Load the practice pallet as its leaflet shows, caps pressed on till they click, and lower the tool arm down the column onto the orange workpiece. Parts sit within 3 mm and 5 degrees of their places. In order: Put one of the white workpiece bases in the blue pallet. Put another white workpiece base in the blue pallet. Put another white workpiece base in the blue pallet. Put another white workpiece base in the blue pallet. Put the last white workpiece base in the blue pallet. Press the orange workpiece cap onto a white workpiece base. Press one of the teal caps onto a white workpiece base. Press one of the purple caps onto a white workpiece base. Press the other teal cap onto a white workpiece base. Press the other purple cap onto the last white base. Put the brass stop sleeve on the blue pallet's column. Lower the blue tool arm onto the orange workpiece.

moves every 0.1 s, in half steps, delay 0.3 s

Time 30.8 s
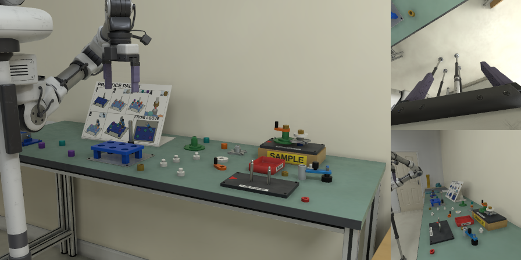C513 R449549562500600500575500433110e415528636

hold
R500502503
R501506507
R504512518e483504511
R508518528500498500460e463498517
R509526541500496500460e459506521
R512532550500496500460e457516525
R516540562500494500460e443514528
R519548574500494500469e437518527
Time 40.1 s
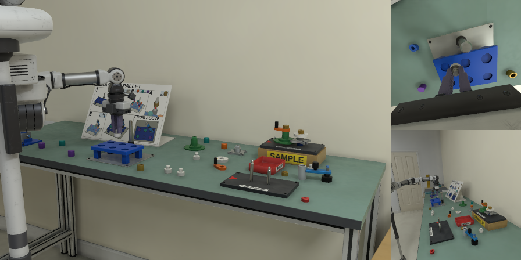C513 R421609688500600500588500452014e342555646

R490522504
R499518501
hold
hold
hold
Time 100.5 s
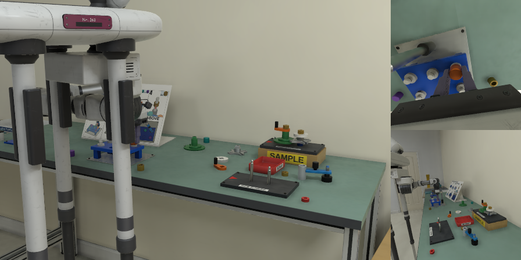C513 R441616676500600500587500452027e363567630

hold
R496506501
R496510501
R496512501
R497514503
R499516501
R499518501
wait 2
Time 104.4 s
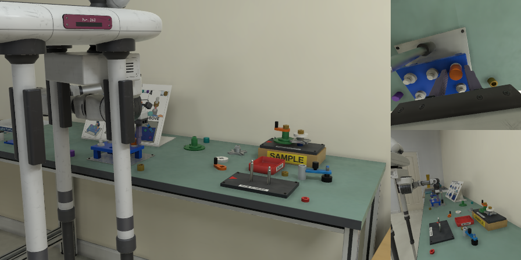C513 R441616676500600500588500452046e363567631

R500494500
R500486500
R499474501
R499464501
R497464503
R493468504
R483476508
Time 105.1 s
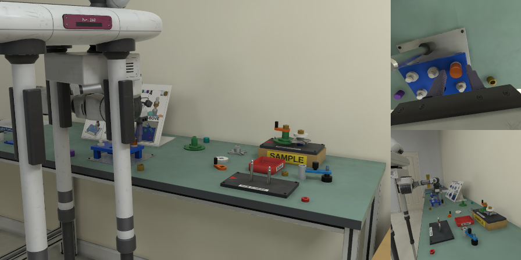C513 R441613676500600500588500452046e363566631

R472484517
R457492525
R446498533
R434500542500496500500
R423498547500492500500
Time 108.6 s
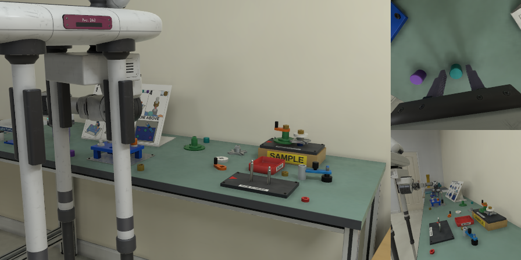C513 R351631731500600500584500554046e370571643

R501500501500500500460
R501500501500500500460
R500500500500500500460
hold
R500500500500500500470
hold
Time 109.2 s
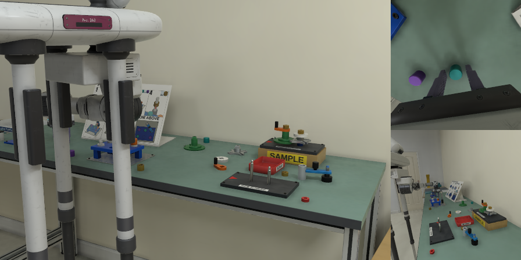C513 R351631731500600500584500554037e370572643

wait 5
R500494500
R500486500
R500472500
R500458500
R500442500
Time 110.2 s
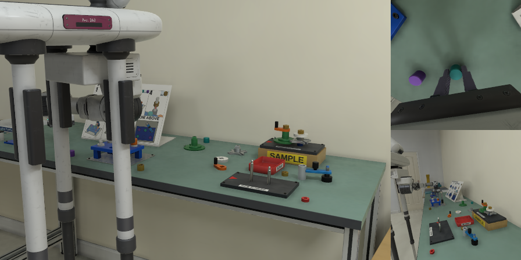C513 R351631731500600500584500554027e370571643

R501432499
R506430497500510500500
R513436493500520500500
R521448488500526500500
R529462481500528500500e486492480
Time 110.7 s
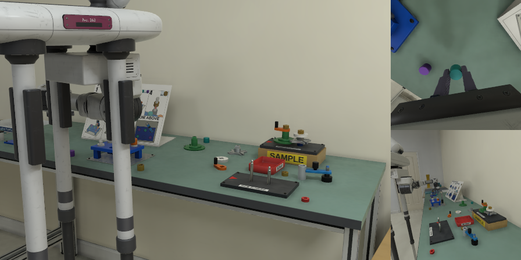C513 R351619731500600500584500554027e370565643

R538474476500530500500
R546486469499530499500
R556492465499530499500
R566500458499530499500
R577504453499530499500
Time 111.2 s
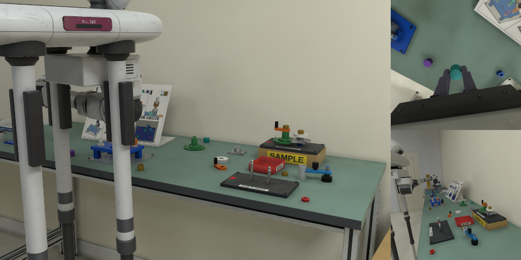C513 R358606727499600500594501533027e367560638

R583504447499530499500
R586502447499530499500
R585502450499530499500
R585502453499530499500
R584500452499528499500
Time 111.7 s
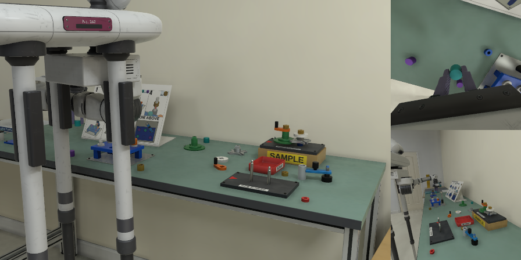C513 R376605715499600500600501505027e361561627

R584496449500528500500
R584496449500530500500
R584498449499530499500e499490496
R583500450499528499500e501480501
R578502451499518499500e501476501
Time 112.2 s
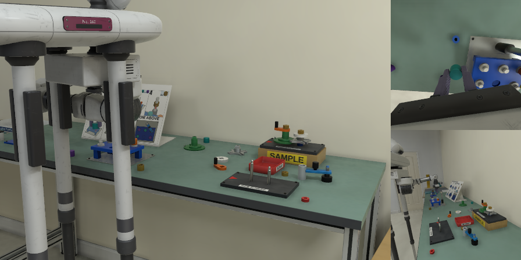C513 R399605701499600500597501478027e359562622

R571504456
R558508463
R546508472
R530516482
R519522490
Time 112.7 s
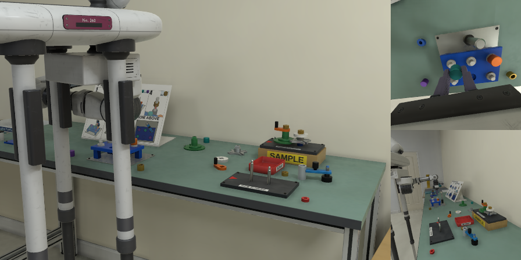C513 R420605688499600500591501459027e360558622

R510522496
R503516497
R501510499
R500504500
hold
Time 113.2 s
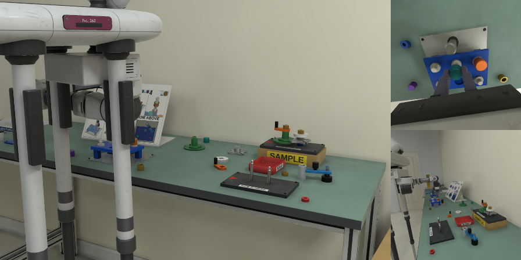C513 R428610683500600500591500459027e360559624

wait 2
R500500500
R500504500
R500506500
R500506500
R500506500
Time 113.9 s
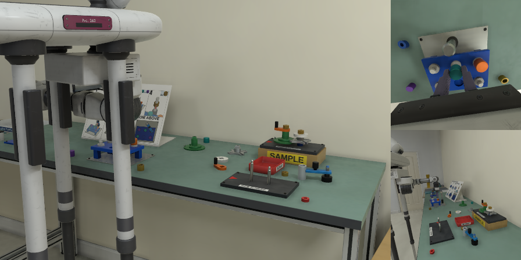C513 R428611683500600500591500459027e360560624

R500506500
R500508500
R501510499
R501510499
R500510500
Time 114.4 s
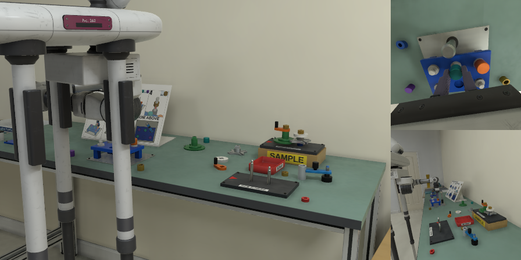C513 R428613683500600500591500459027e360561624

R499510501
R499512501
R499512499
R499512499
R499516499
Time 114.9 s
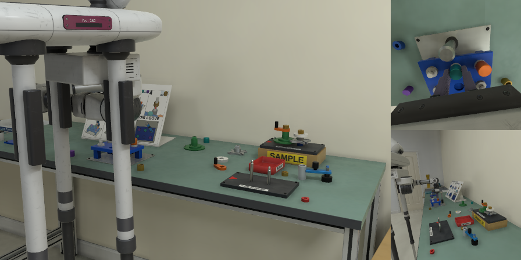C513 R428616683500600500591500459027e360562624

R500518500
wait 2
R499514499
R499508499
R497504500
R499500501
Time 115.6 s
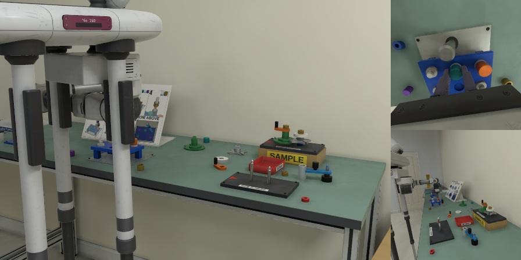C513 R428616683500600500591500459027e360563624

R500496500
R500496500
R500496500
hold
hold
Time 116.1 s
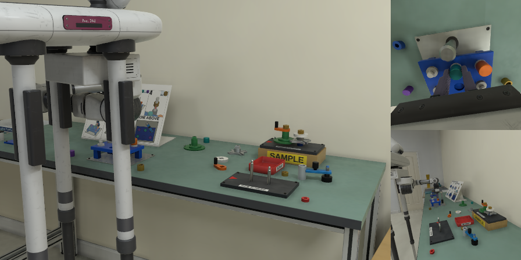C513 R428616683500600500591500459027e360562624

hold
R500504500
R500506500
hold
hold
R500502500500500500519
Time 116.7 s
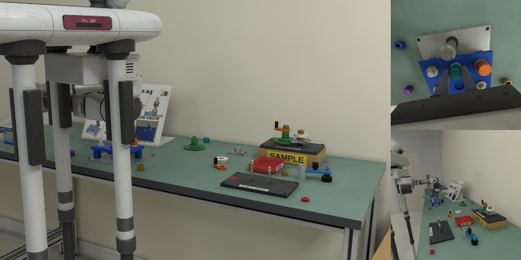C513 R428615683500600500591500459027e360562624

hold
hold
hold
hold
hold
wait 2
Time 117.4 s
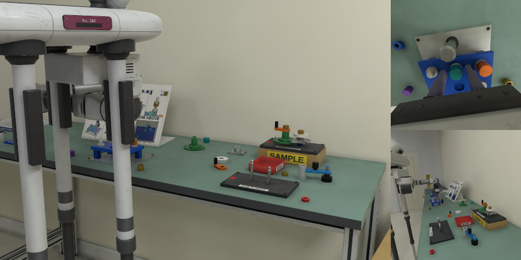C513 R428616683500600500591500459045e360562624

R500494500
R500486500
R500472500
R499464501
R494466503
R489472508
R474482517500494500500
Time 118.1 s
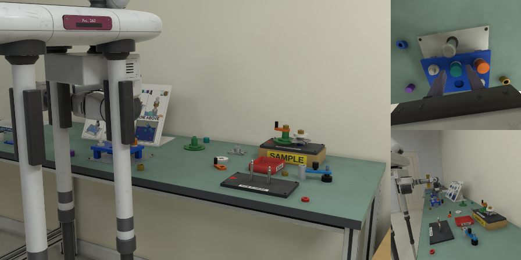C513 R428612683500600500591500459046e360561624

R462490524500490500500
R447496532500482500500e493514487
R434500539500474500500e493536490
R423500544500472500500
R416500548500472500500e497538500
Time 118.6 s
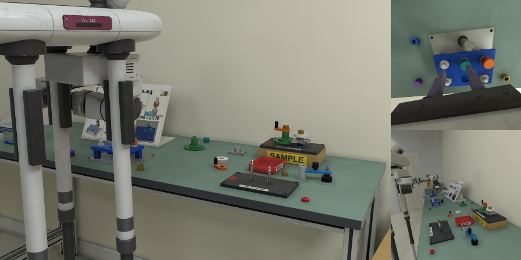C513 R421606687500600500593500464046e360558622

R413500548501472501500e501540504
R412504544501470501500e500520500
R409502541501470501500e500500500
R409500538501472501500e500496500
R409500536500472500500
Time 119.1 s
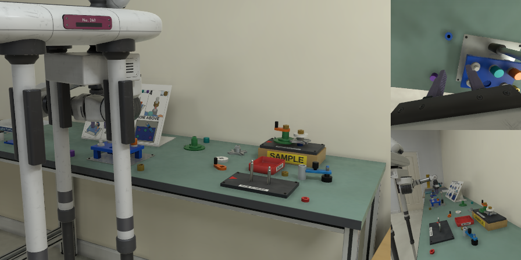C513 R399606700500600500600500490046e359567621

R409498533500472500500
R405498529501472501500
R401500527500472503500e504446504
R399500526500470503500e506450506
R399498523501470501500
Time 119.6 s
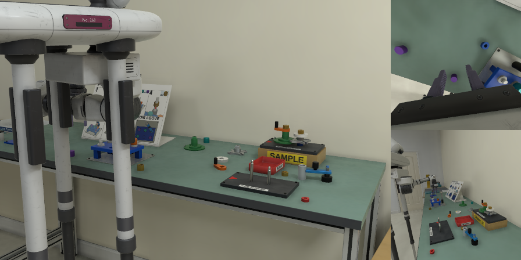C513 R375606709501600500599499517046e359566622

R406502521503472500500
R412502522501472501500
R425506517500472503500
R436514515501472501500
R448524512501472501500
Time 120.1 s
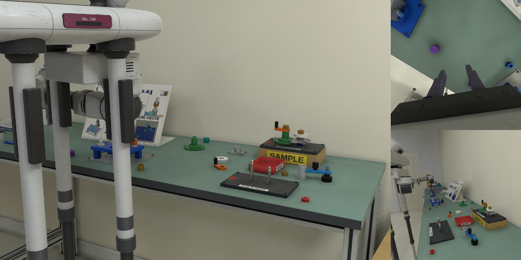C513 R348606716501600500590499543046e361559626

R460534511500472500500
R473544510500478500500
R483552508500486503500
R490560504
R499564504
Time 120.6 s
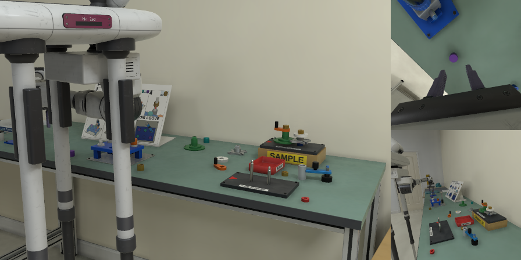C513 R333612719501600500576499565046e365561634

R501560501
R501550499
R499532499
R500520500
hold
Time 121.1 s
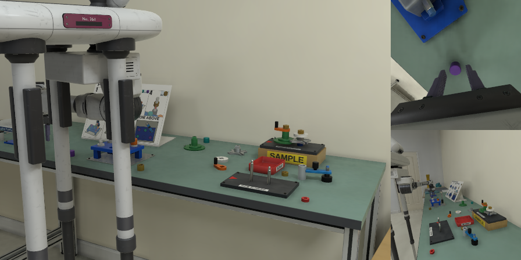C513 R332628720499600500573501568046e366568636

hold
R500500500
hold
R500500500500500500460
R500500500501500499460
R500500500501500499460
R500500500500500500460
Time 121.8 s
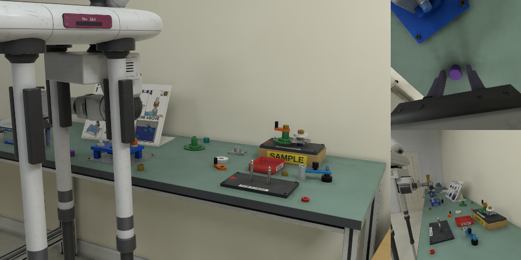C513 R332632720499600500573500568046e366571636

R500500500500500500473
hold
hold
hold
hold
hold
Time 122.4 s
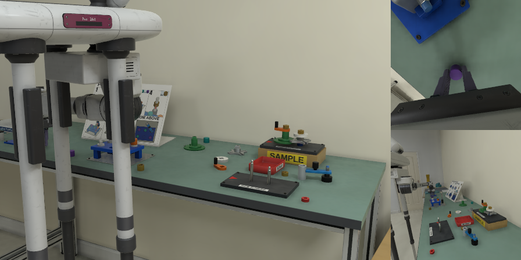C513 R332632720500600501573500568027e366571636

R500494500
R500486500
R501472499
R501458499
R501442499
R504434496
R510434496
R517442497
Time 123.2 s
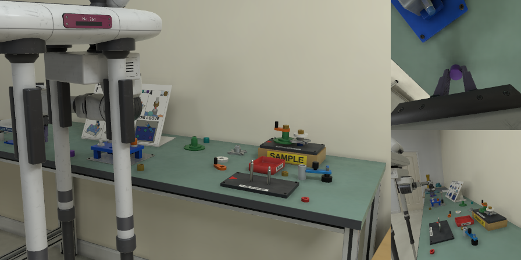C513 R332626720500600501573500568027e365568635

R525452497499512499500
R533462496499524499500
R543474492499528501500
R552484488500528500500
R562492487500530500500
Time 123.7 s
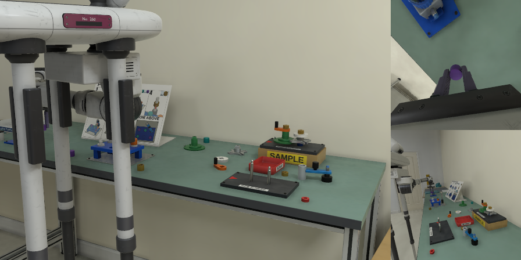C513 R336610719500600501576500566027e365560633

R572498485499530499500
R584500483499528499500e489510472
R591500479499528499500
R596500476499528499500
R595500474499528499500
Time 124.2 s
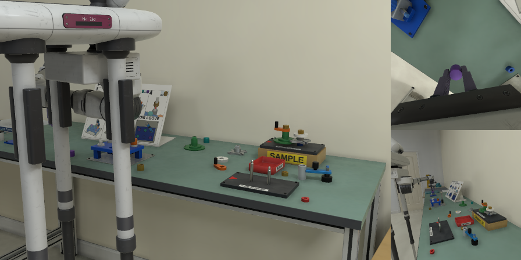C513 R351606716499600500590501543027e361558627

R594502473500530497500e494522489
R591500470500530497500e496552496
R590500466500528500500
R588500462500528500500e501548501
R587502457499528499500e503552503
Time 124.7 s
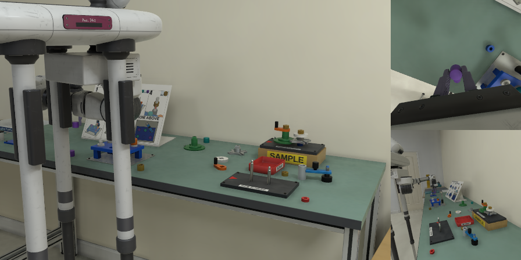C513 R376606709500600500599500517027e359561621

R584502457499528499500e503534503
R580500459499530499500e500500500
R571500461499528499500e501486504
R557504470500524500500e500490503
R544512477500518500500e499488499
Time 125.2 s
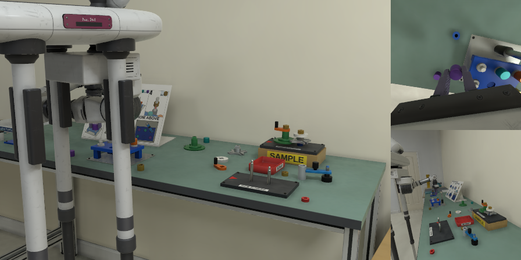C513 R399606698500600501600500490027e359573621

R527518485499510499500e500494500
R514522492
R509522497
R503514500
R500508500
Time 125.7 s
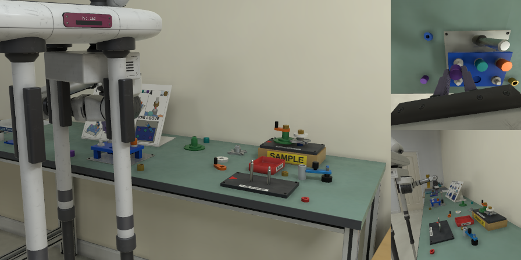C513 R413608691500600500596501471027e359570621

hold
hold
R501502501
hold
R501504501
R501504501
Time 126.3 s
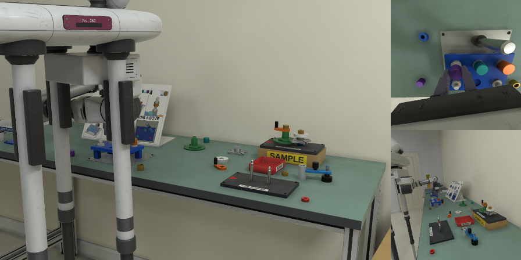C513 R414612690500600500596500471027e359572621

R500506500
R500506500
R500508500
R500510500
R500512500
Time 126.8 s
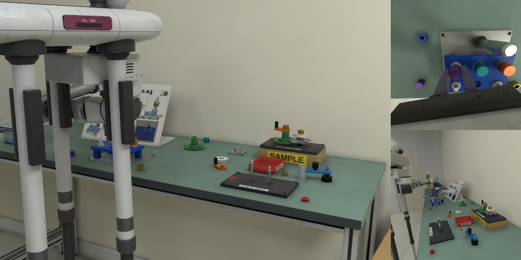C513 R415613691500600500596500471027e359572621

R500510500
R500510500e501514499
R499510501e503524500
R499510501e504516504
R500512503e501510501
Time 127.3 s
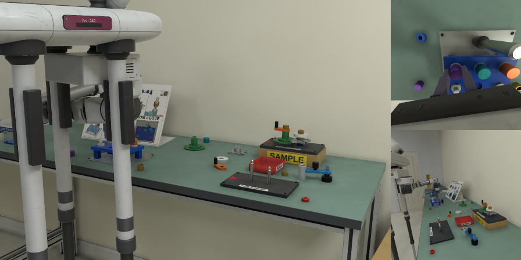C513 R415615690500600500596500471027e359574621

R500514503
R500516503
hold
hold
R500512503e500496500
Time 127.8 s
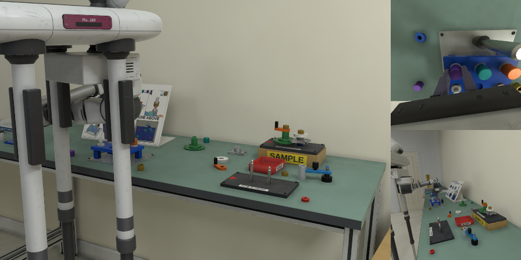C513 R415616690500600500596500471027e360576621

R500508503e497486497
R501502501e497486497
R501498501
R501496501
R500494500
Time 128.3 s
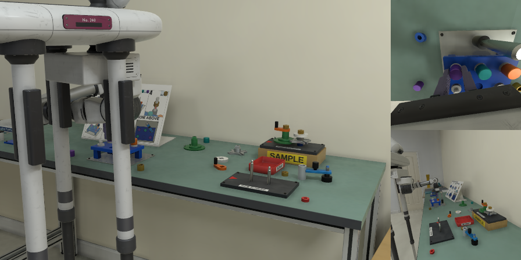C513 R415616690500600500596500471027e359575621

hold
hold
hold
R500504500e503510503
R500506500e504520504
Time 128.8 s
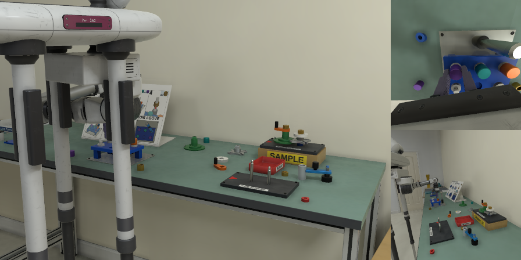C513 R415615690500600500596500471027e359573621

Re503514503
hold
hold
R500502500500500500519
hold
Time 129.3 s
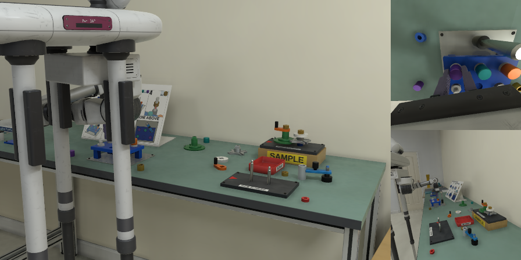C513 R415616690500600500596500471027e359576621

hold
hold
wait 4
R500492500
R500484500e499474501
R500472500e497464500
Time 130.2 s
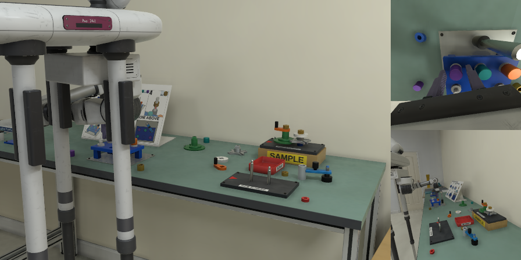C513 R415616690500600500596500471046e359576621

R500464500e499460501
R504464499e500460503
R510468496
R520476489e500448497
R533486482
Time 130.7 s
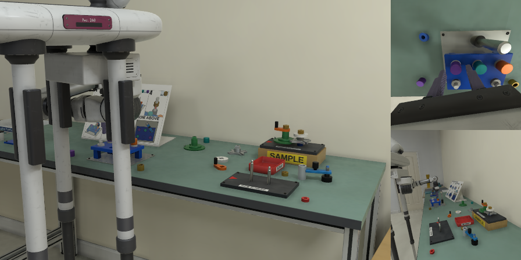C513 R415610690500600500596500471046e359570621

R547492474500502500500
R560498470
R568500464500504500500
R574500461500506500500
R571500464500506500500
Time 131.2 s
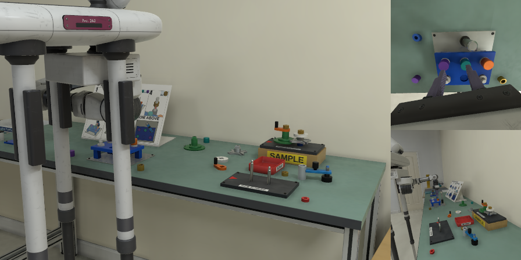C513 R422605686500600500596500471046e360560622

R567502474499506499500
R562502487499506499500
R561502497
R559500509500504500500
R558500519500506500500
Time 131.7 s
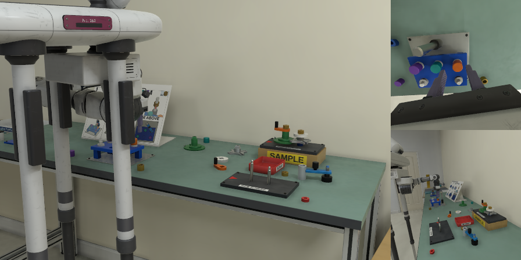C513 R442605677500600500594500466046e364558631

R553500532500506500500
R552500544500506500500
R557498559500506500500
R561500569501506499500
R564500572501506499500
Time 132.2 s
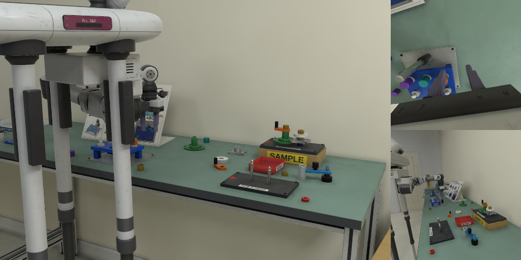C513 R456605681499600500592501462046e374556646

R563500573501506499500
R563500576500506500500
R564502577500504500500
R565502579503504500500
R564500577503504500500
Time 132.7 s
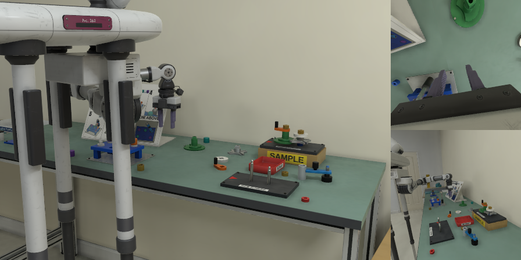C513 R475605701500600500590500456046e391555662

R564498574
R566498573501502499500
R564498572
R564498572
R561500569
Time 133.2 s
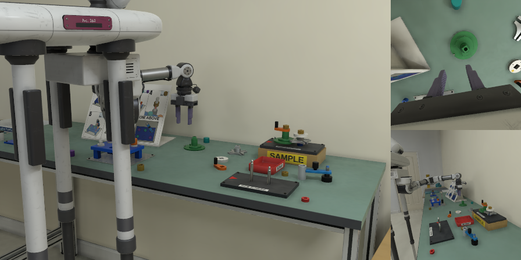C513 R492605721500600499588500453046e413555674

R557502564
R549508559
R540516550
R531526540
R522536531
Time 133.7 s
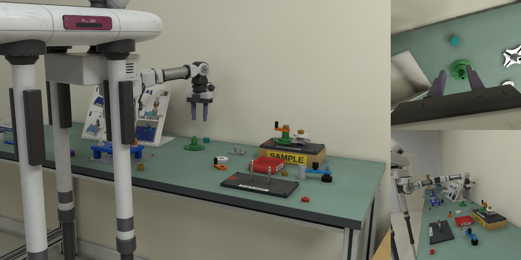C513 R509605739500600499588500453046e439555680

R514546523
R510554516
R504562507
R500568500
R499560499
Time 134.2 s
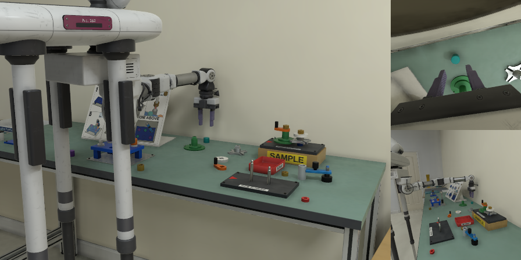C513 R516615747500600500588500453046e456560680

R499548501
R499532501
R500520500
R500508500
hold
